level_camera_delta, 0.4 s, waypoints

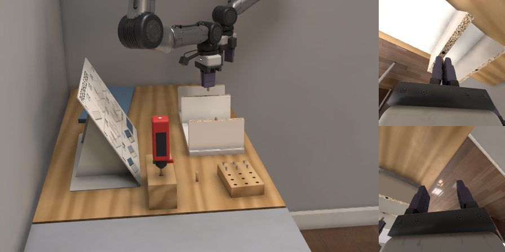R 127 538 2121, -1 100 0, 62 0 78, 60. L 57 543 1831, 0 100 0, -44 0 90, 6. Base. Camera 1477, 0 36 93, 100 1 0

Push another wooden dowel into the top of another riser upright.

R500500500 L491518499500500500494 B500500500
